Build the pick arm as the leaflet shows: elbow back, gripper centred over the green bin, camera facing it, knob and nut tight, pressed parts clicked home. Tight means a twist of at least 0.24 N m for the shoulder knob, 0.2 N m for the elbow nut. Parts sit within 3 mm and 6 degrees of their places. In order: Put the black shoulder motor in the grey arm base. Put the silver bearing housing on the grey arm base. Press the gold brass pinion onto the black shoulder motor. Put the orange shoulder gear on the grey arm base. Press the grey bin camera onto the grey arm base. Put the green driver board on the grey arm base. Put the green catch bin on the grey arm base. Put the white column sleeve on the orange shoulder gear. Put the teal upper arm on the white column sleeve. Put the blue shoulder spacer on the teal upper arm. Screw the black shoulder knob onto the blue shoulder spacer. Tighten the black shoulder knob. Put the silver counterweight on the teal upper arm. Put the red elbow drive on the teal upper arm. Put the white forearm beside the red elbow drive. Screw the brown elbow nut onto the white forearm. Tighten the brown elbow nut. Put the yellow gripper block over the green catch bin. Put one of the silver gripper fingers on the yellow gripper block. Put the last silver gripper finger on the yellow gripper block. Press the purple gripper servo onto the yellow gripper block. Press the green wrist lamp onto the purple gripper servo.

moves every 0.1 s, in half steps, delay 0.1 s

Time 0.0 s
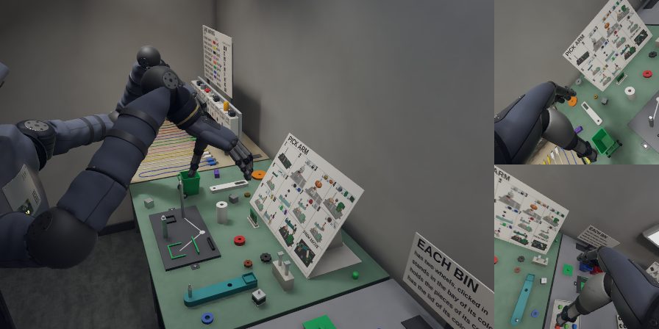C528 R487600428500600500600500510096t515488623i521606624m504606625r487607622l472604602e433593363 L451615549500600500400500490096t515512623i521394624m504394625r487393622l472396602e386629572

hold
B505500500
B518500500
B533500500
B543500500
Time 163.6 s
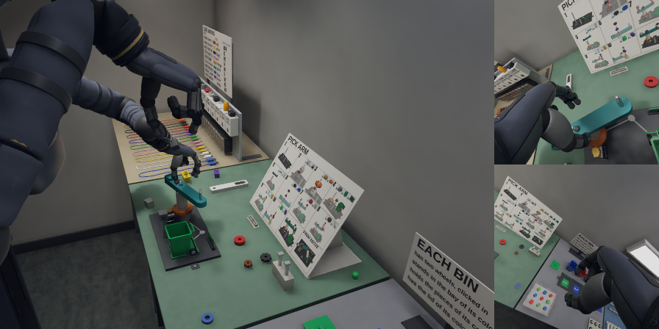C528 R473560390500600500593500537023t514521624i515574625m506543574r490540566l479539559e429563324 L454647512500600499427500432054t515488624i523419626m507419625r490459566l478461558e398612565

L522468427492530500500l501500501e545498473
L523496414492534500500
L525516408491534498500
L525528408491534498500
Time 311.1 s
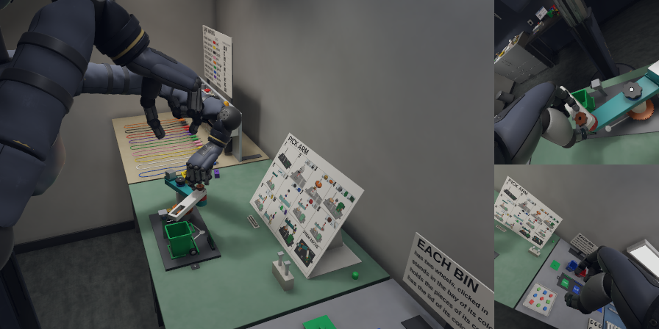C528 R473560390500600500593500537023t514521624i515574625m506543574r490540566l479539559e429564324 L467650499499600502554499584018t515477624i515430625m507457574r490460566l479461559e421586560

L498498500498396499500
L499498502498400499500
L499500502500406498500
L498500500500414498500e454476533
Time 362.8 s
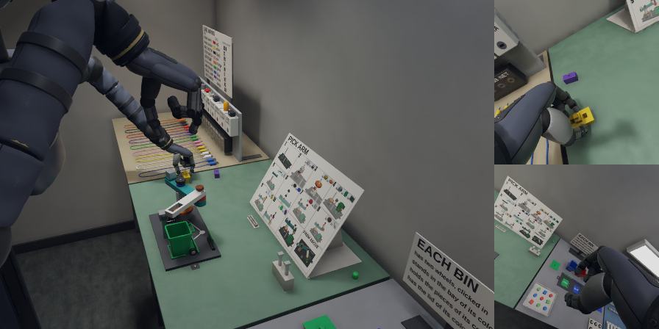C528 R473560390500600500593500537023t514521624i515574625m506543574r490540566l479539559e429563324 L440690587508598481408500460012t515473624i516435625m506457571r490460562l479460556e362583585

Lm500500497r500500497l500500498
hold
Lm500500497r500499497l500499498
hold
L500496500m500500497r500499498l500499498
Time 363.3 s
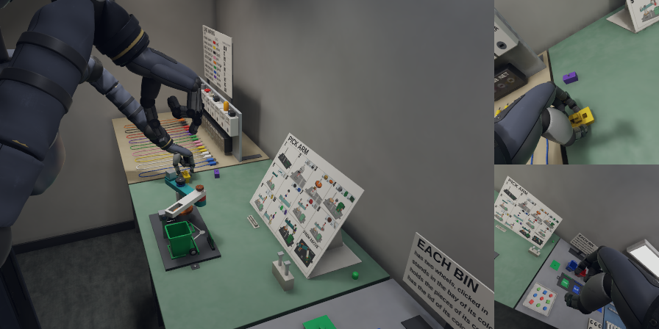C528 R473560390500600500593500537023t514521624i515574625m506543574r490540566l479539559e429563324 L440690587508598481408500460012t515473624i515435625m506457566r490459558l479459553e362583585

L502474500
L503448495500502500500
L514432474502508500500m500499499r499499499l500499499
L526428446500516500500
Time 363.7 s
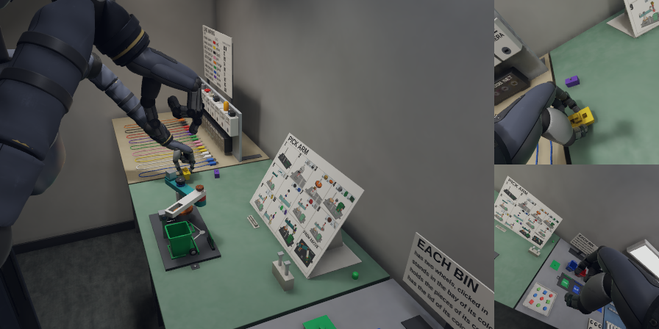C528 R473560390500600500593500537023t514521624i515574625m506543574r490540566l479539559e429563324 L442681584508598481407500463012t515473624i515435625m506457564r490459557l478458552e360576586

L532434427500522502500
L534442420500524502500m500499499r500498499
L532452416498526500500
L531456415498526500500
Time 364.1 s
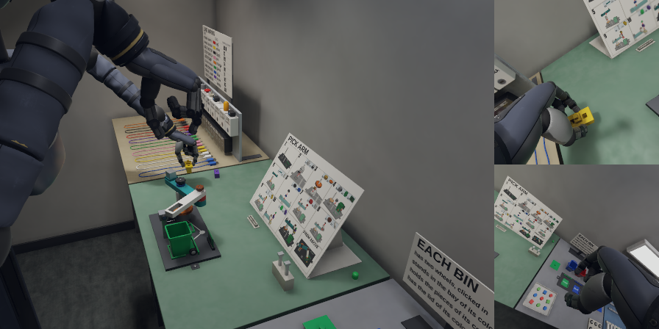C528 R473560390500600500593500537023t514521624i515574625m506543574r490540566l479539559e429563324 L448669570504598480403500477012t515473624i515435625m506455563r490457556l478458551e360573586

L530456411500526500500
L531454404500526500500
L527454399500524500500
L525454399500524500500
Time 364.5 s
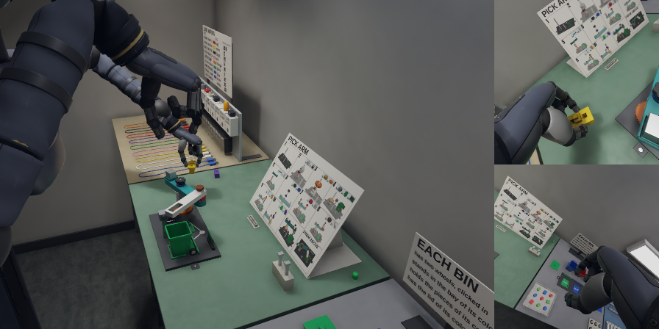C528 R473560390500600500593500537023t514521624i515574625m506543574r490540566l479539559e429563324 L455658546500598480400499498013t515473624i515435625m506455563r490457556l478458551e367572586

L523454406500526500500
L518456411498526500500
L511458409498524500500
L506460402500524500500
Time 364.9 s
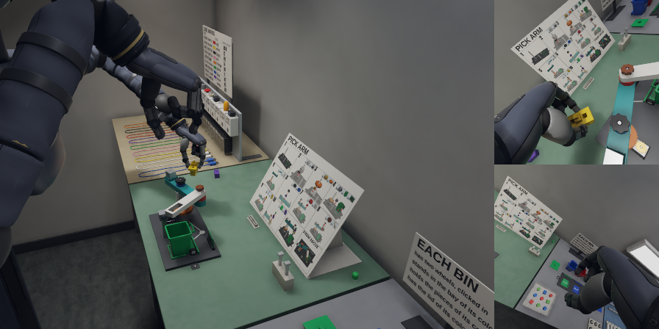C528 R473560390500600500593500537023t514521624i515574625m506543574r490540566l479539559e429563324 L458649529496598480401499515013t515473624i515435625m506455563r490457556l478458551e377570585

L499460400500524498500
L491462399498522500500
L485464403498522500500
L482462406500524500500
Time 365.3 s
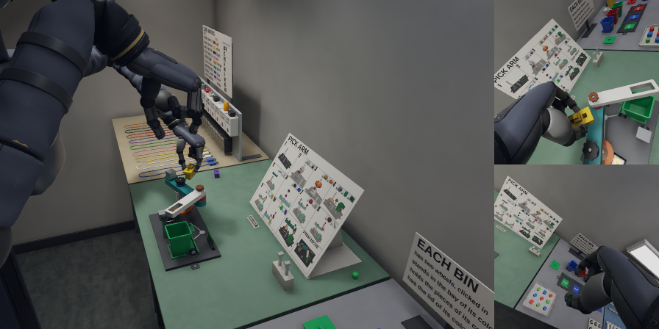C528 R473560390500600500593500537023t514521624i515574625m506543574r490540566l479539559e429563324 L457641507493598481405499532013t515473624i515435625m506455563r490457556l478458551e389568582

L481468402500524500500
L482478397500522500500
L486504405498522500500
L487530419498520500500
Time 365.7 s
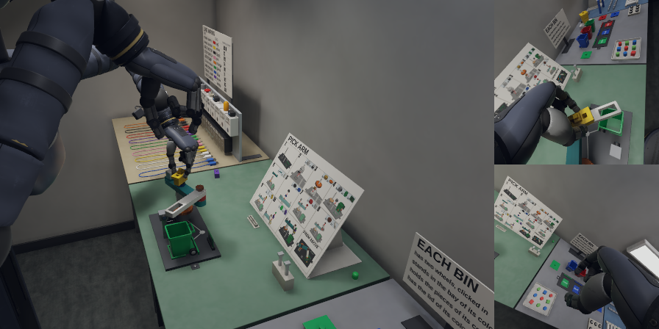C528 R473560390500600500593500537023t514521624i515574625m506543574r490540566l479539559e429563324 L453635485490598483413499548013t515473624i515435625m506455563r490457556l478458551e404568575

L490548451e544530471
L495550481500504500500
L497532497
hold
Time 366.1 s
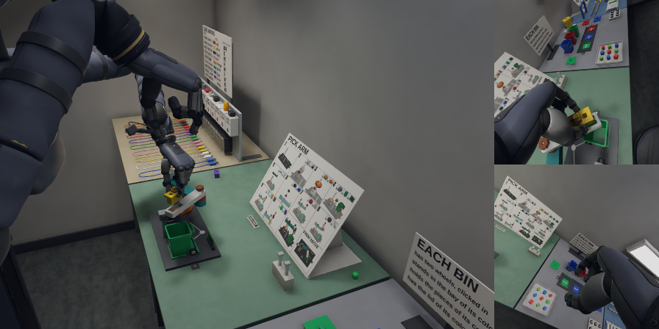C528 R473560390500600500593500537023t514521624i515574625m506543574r490540566l479539559e429563324 L451645476488598484417499555013t515473624i515435625m506455563r490457556l478458551e411574570

hold
hold
hold
hold
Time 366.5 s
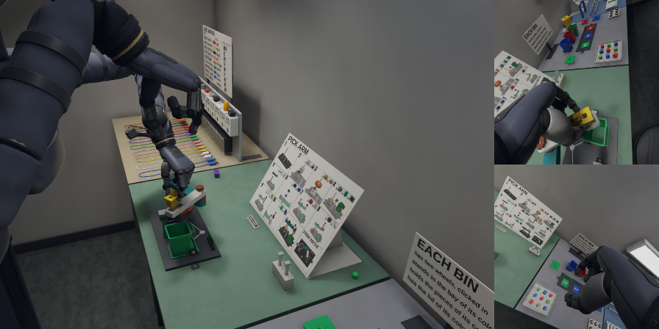C528 R473560390500600500593500537023t514521624i515574625m506543574r490540566l479539559e429563324 L451645476488598483416499555013t515473624i515435625m506455563r490457556l478458551e411574571

L500502500
L500506500500498498500
L502508500
L501508498500498498500
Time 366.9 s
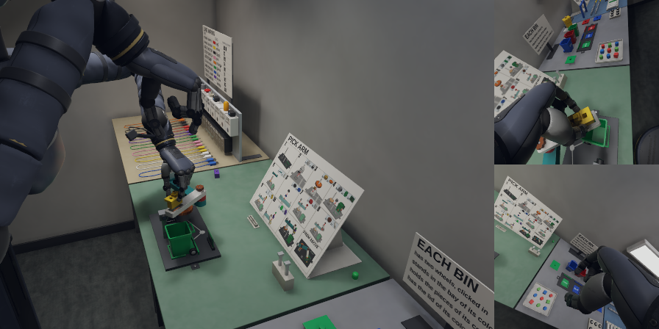C528 R473560390500600500593500537023t514521624i515574625m506543574r490540566l479539559e429563324 L451646476489598483416500554013t515473624i515435625m506455563r490457556l478458551e411575571

L501508498
L498508499
L498508500
hold
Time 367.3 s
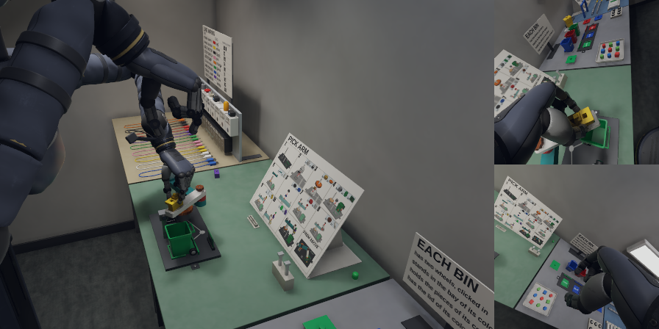C528 R473560390500600500593500537023t514521624i515574625m506543574r490540566l479539559e429563324 L451648475490598483416501554013t515473624i515435625m506455563r490457556l478458551e411577570

hold
hold
L500490500
L502482500
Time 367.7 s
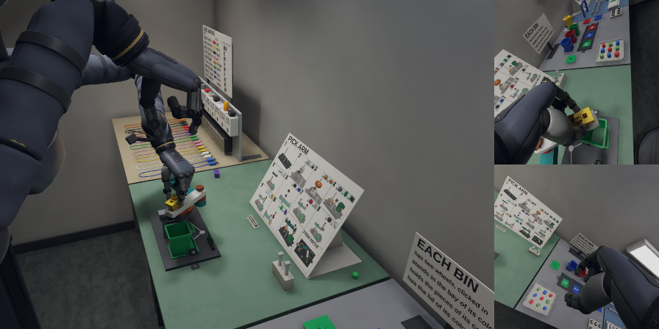C528 R473560390500600500593500537023t514521624i515574625m506543574r490540566l479539559e429563324 L451647475490598483416500554013t515473624i515435625m506455563r490457556l478458551e411577570

L500486500
L500494500
hold
hold
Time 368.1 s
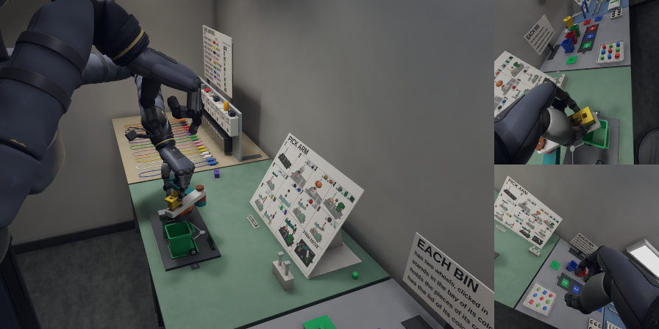C528 R473560390500600500593500537023t514521624i515574625m506543574r490540566l479539559e429563324 L451646475490598483416500554013t515473624i515435625m506455563r490457556l478458551e411576570

hold
L498504500
L498508500
L498508500
L500508500
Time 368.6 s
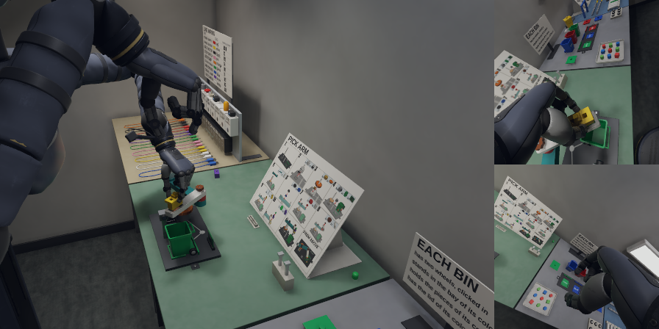C528 R473560390500600500593500537023t514521624i515574625m506543574r490540566l479539559e429563324 L451647475489598483416500554013t515473624i515435625m506455563r490457556l478458551e411577570

L500508500
L498508499
hold
L500498500
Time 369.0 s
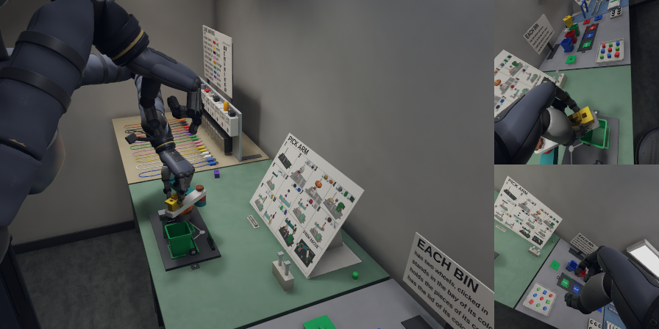C528 R473560390500600500593500537023t514521624i515574625m506543574r490540566l479539559e429563324 L451648475490598483416500554012t515472624i515435625m506455563r490456555l478458551e411578570

hold
hold
hold
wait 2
L500494500
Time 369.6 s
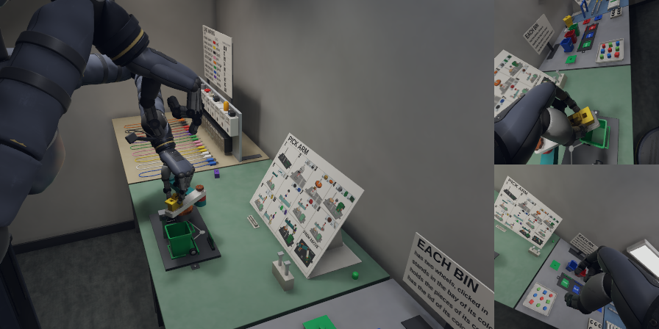C528 R473560390500600500593500537023t514521624i515574625m506543574r490540566l479539559e429563324 L451648475490598483416500554012t515472624i515434625m506455563r490456555l478458551e411577570

L500490498
hold
hold
L500498500
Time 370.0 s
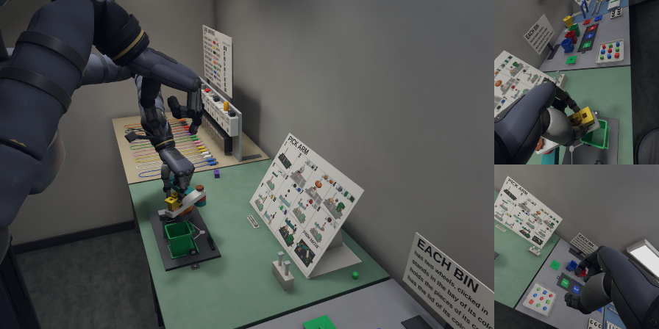C528 R473560390500600500593500537023t514521624i515574625m506543574r490540566l479539559e429563324 L451646475490598483416500554012t515472624i515434625m506455563r490456555l478458551e411577570

hold
L500500500
L500504500498502500500
L498508500
L499510502
L500510502500500498500
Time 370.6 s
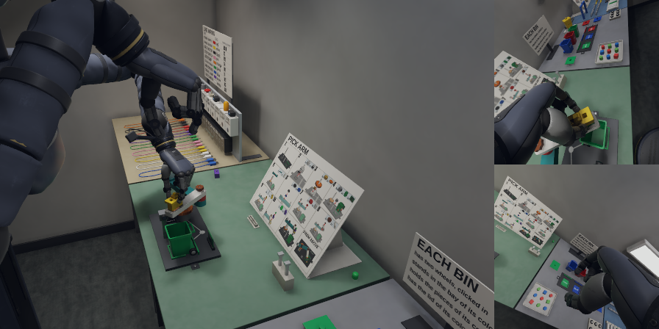C528 R473560390500600500593500537023t514521624i515574625m506543574r490540566l479539559e429563324 L451647475489598482416501555012t515472624i515434625m506455563r490456555l478458551e411577570

hold
hold
hold
L498490499
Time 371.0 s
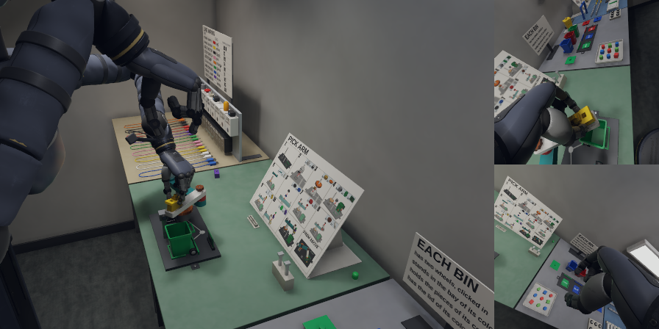C528 R473560390500600500593500537023t514521624i515574625m506543574r490540566l479539559e429563324 L451648475490598482416501554012t515472624i515434625m506455563r490456555l478458551e410578571

L498480499
L500484500
hold
hold
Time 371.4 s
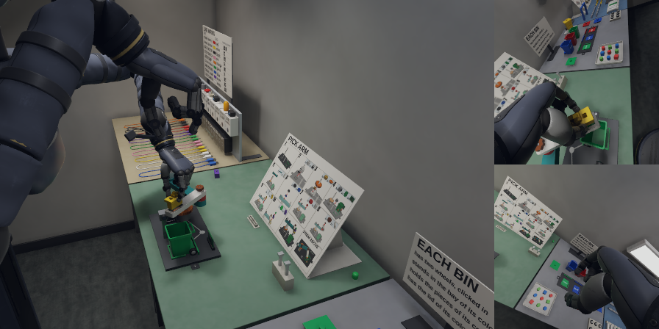C528 R473560390500600500593500537023t514521624i515574625m506543574r490540566l479539559e429563324 L451646475490598482416501554012t515472624i515434625m506455563r490456555l478458551e410577571

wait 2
L500504502502500500500
L500508502
L498510500502500500500
L498510500
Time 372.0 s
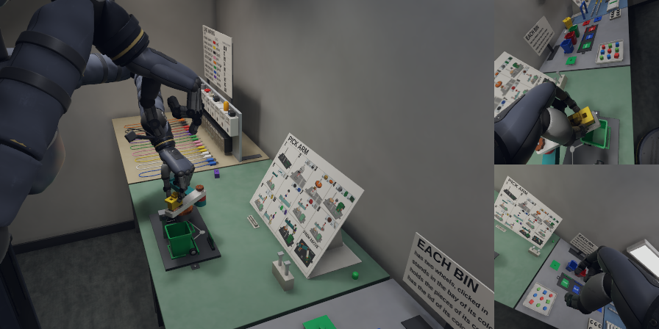C528 R473560390500600500593500537023t514521624i515574625m506543574r490540566l479539559e429563324 L451647475490598483416501554012t515472624i515434625m506455563r490456555l478458551e410577571

L498510500
L499508502
L500498500
L500498500
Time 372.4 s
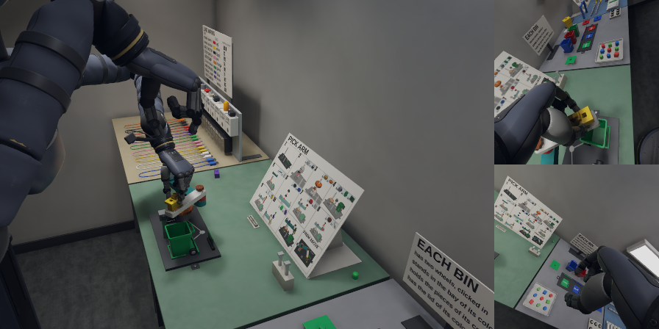C528 R473560390500600500593500537023t514521624i515574625m506543574r490540566l479539559e429563324 L451648475490598483416501554012t515472624i515434625m506455563r490456555l478458551e410578571

hold
hold
hold
Li502513497
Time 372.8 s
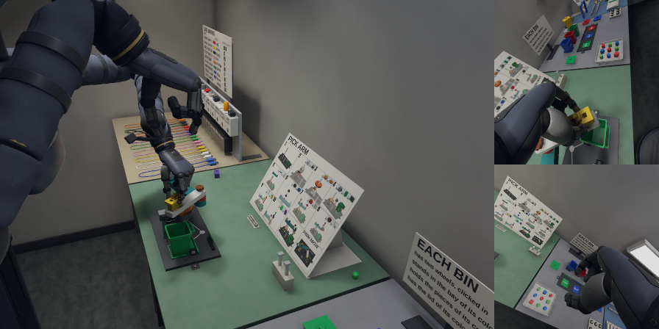C528 R473560390500600500593500537023t514521624i515574625m506543574r490540566l479539559e429563324 L451648475490598483416501554012t515472624i515434625m506455563r490456555l478458551e410578571

L500496500
L500492500
L500490500
L500494500
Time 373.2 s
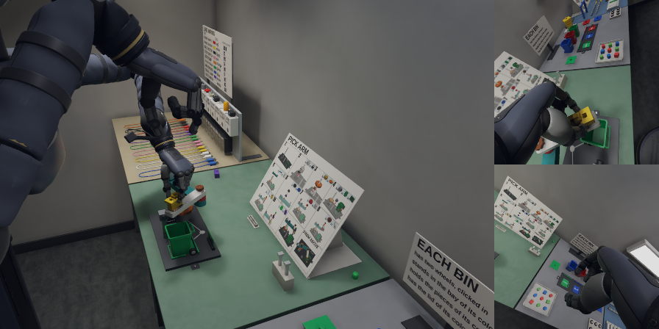C528 R473560390500600500593500537023t514521624i515574625m506543574r490540566l479539559e429563324 L451646475490598483416501554012t515472624i515434626m506455563r490456555l478458551e410577571

hold
hold
L500502500
L502508501499498496500
L500512502497498497500
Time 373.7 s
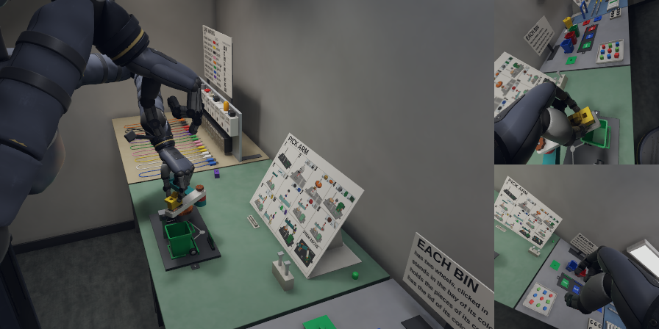C528 R473560390500600500593500537023t514521624i515574625m506543574r490540566l479539559e429563324 L451647475491598483416502554012t515472624i515434626m506455563r490456555l478458551e410578571

L499512502
L500508502
hold
L500502500
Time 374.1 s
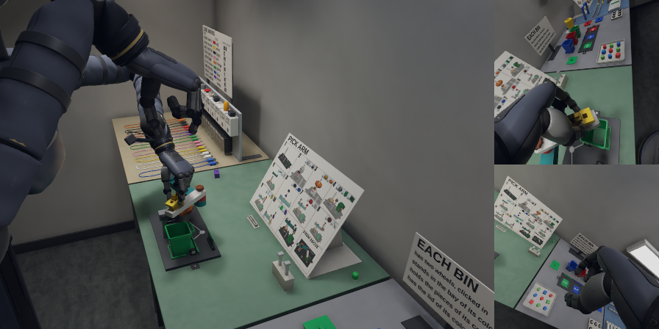C528 R473560390500600500593500537023t514521624i515574625m506543574r490540566l479539559e429563324 L451649476492598482416503554012t515472624i515434626m506455563r490456555l478458551e409579571

hold
hold
L500488500
L502478500
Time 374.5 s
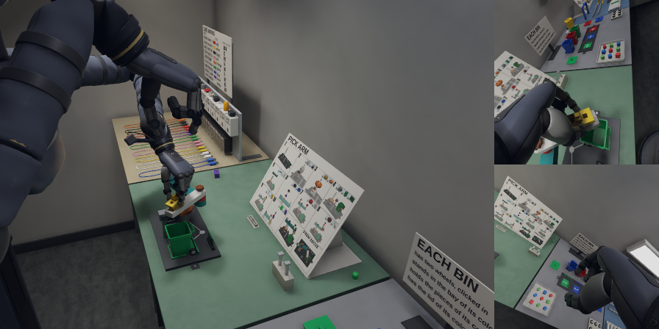C528 R473560390500600500593500537023t514521624i515574625m506543574r490540566l479539559e429563324 L451647476492598482416503554012t515472624i515434626m506455563r490456555l478458551e409579571

L502482500
hold
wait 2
L500502500
L500506498498500500500
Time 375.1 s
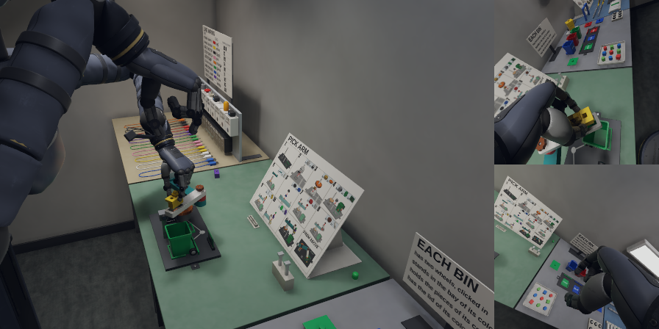C528 R473560390500600500593500537023t514521624i515574625m506543574r490540566l479539559e429563324 L452646476492598482416503554012t515472624i515434626m506455563r490456555l478458551e409578571

L500508498497500503500
L500510498497500503500
L498510499
L498508500
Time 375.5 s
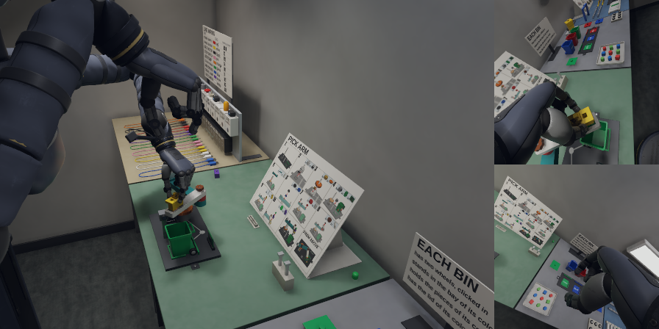C528 R473560390500600500593500537023t514521624i515574625m506543574r490540566l479539559e429563324 L451647475490598480416503554012t515472624i515434626m506455563r490456555l478458551e409579571

L500500500
hold
L500500500
hold
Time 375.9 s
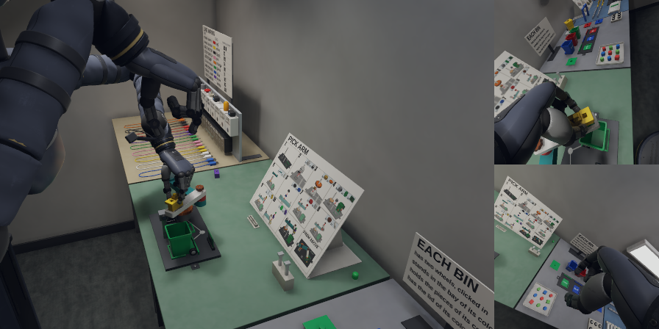C528 R473560390500600500593500537023t514521624i515574625m506543574r490540566l479539559e429563324 L451647475491598480416503554012t515472624i515434626m506455563r490456555l478458551e409579571

hold
hold
L500496500
L500492500
L500492500
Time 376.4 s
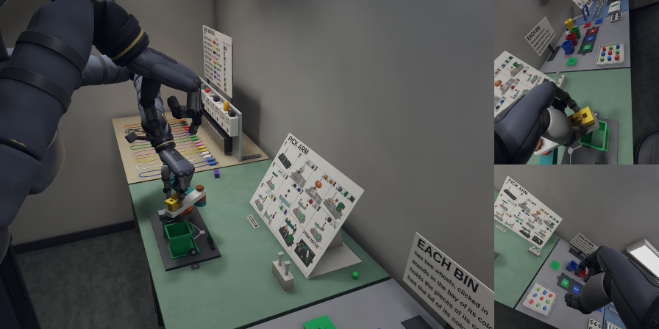C528 R473560390500600500593500537023t514521624i515574625m506543574r490540566l479539559e429563324 L451647475491598480416503554012t515472624i515434626m506455563r490456555l478458551e409579571

hold
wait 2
L499502502
L499504502
L499508502
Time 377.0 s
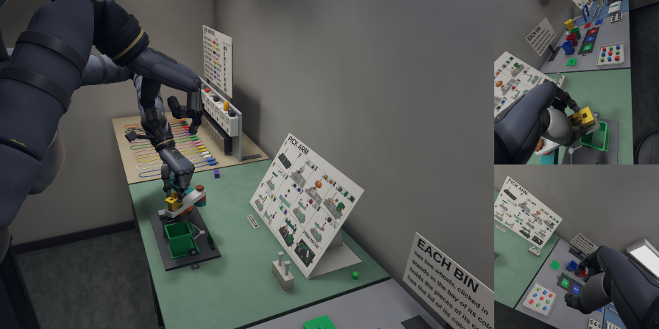C528 R473560390500600500593500537023t514521624i515574625m506543574r490540566l479539559e429563324 L451647475491598480416503554012t515472624i515434626m506455563r490456555l478458551e409579571

L500508500
L500506500
hold
hold
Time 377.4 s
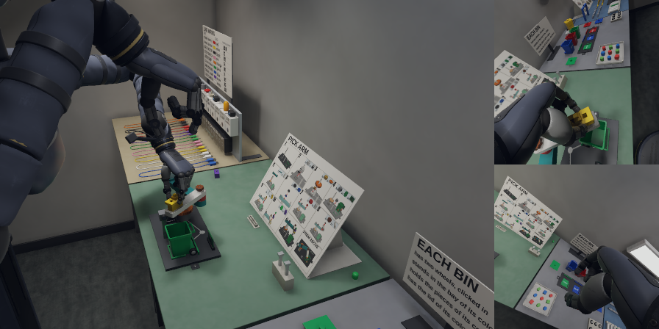C528 R473560390500600500593500537023t514521624i515574625m506543574r490540566l479539559e429563324 L451648475490597480416503554012t515472624i515434626m506455563r490456555l478458551e409579571

hold
L500504500
L500510500
L500512500
L500512502
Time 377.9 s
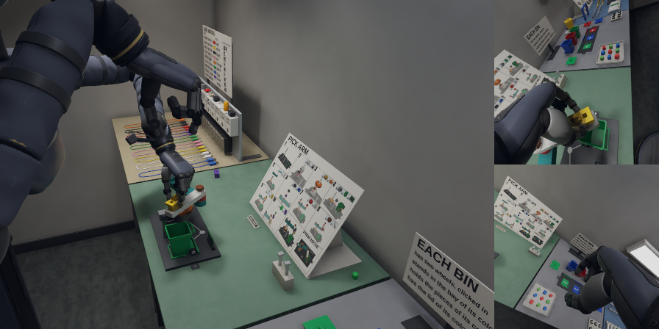C528 R473560390500600500593500537023t514521624i515574625m506543574r490540566l479539559e429563324 L451649475491598480416503554012t515472624i515434626m506455563r490456555l478458551e409581571

L499512502
L498510500
L500506500
L500502500t501490498
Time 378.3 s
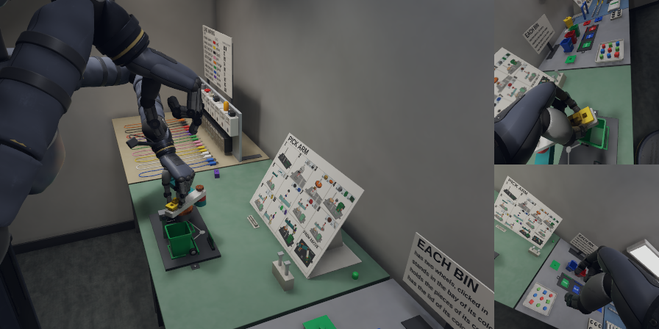C528 R473560390500600500593500537023t514521624i515574625m506543574r490540566l479539559e429563324 L451652476490598480416503554012t515472624i515434626m506455563r490456555l478458551e409582571

hold
hold
Lt501494499i501506498
Lt500499500i500499500
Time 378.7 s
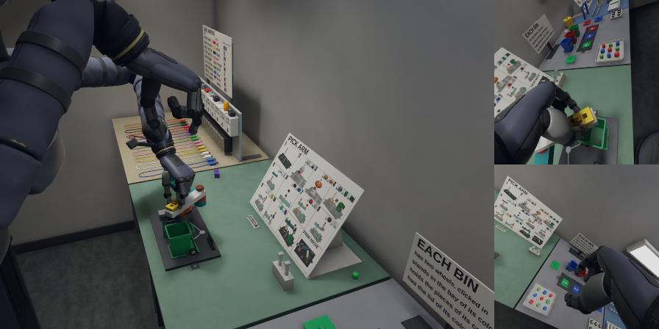C528 R473560390500600500593500537023t514521624i515574625m506543574r490540566l479539559e429563324 L451652476491598480416503554013t515473625i515435626m506455563r490456555l478458551e409582571

Lt500501500i500498500
Lt500502499i500497500
Lt500504500i500496500
Lt500506500i500494500m500501503r500501502l500501501
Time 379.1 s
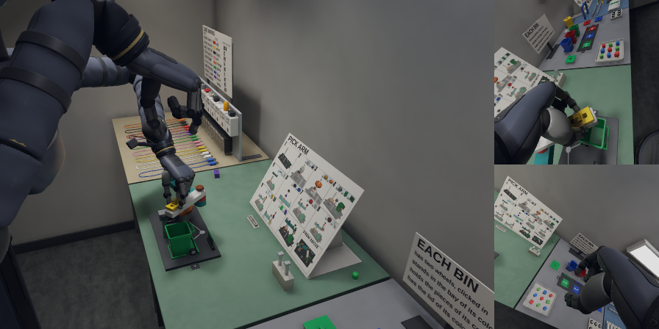C528 R473560390500600500593500537023t514521624i515574625m506543574r490540566l479539559e429563324 L451652476490598480416503554016t515475624i515432626m506455563r490456555l478458551e409582571

Lt500504500m500501507r500503504l501502504
Lm500501508r500503507l500501503
Lm500501507r500501504l501502505
Lm500500505r500500502l500500503
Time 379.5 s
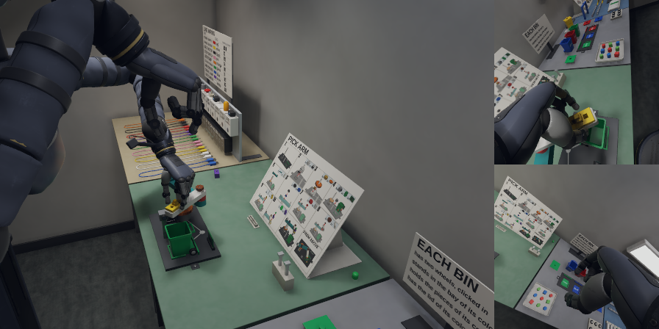C528 R473560390500600500593500537023t514521624i515574625m506543574r490540566l479539559e429563324 L451652476490598480416503554023t515479624i515426626m506456570r490459561l478459554e409582571

R506498507 L500486502r500500502l500500503
R515496519 L501462504l500500502
R526514533 L503444522500504498500m500500501r500500502
R538548547 L509440553503510497500r500500502
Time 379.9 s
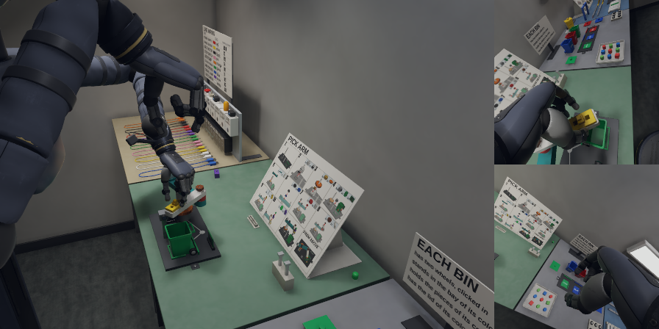C528 R476559393500600500593500537023t514521624i515574625m506543574r490540566l479539559e433563326 L451646476491598480416503554023t515479624i515426626m506456573r490459563l478460558e407577573

R541572552e515514513 L513446579505514497500r500500502l500500501e446426533
R539580550e520528516 L513452589505516497500r500500502
R538580548e525536519 L512456594507516496500l500501501
R541584550 L514456595507516496500
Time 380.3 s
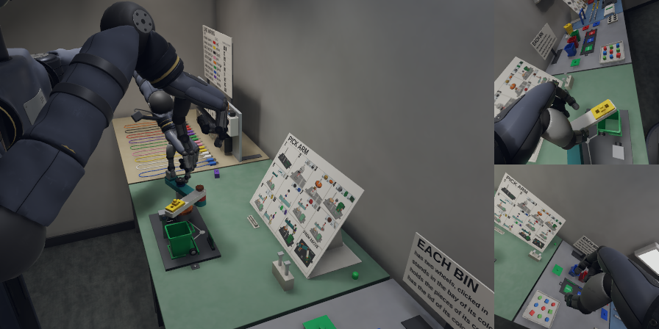C528 R484575404499600500593500537023t514521624i515574625m506543574r490540566l479539559e438569330 L454635494492598485422503562023t515479624i515426626m506457574r490459565l478460559e393563580

R543586550 L514452595507516494500
R545586549 L512448594505518495500l501500500
R545584549 L510448592505518497500
R544586547 L512452592507518496500
